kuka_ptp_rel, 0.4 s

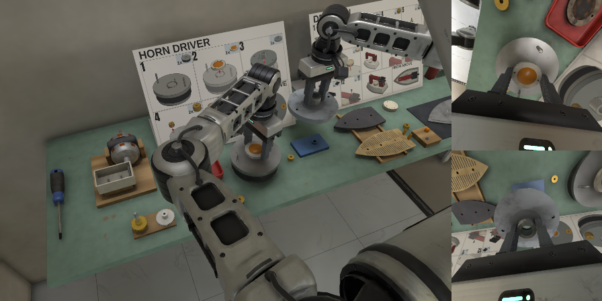R joints 90 30 -88 70 -91 93 -140, 551 -181 140, 0 0 -100, 0 100 0, 34. L joints 82 10 -87 69 82 -88 -20, 510 15 74, 1 0 -100, 98 19 1, 57. Torso joints 380. Base. Camera 37 322 677, 61 -28 -74, -43 -90 -1

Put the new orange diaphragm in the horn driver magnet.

R: PTP_REL {A1 -0.05, A2 -0.01, A3 -0.02, A4 -0.01, A5 -0.02, A6 -0.05, A7 0.00}
R: GRIP(24.3)
L: PTP_REL {A1 -0.06, A2 -0.19, A3 -1.76, A4 -0.62, A5 0.61, A6 1.71, A7 -0.21}
L: GRIP(51.4)
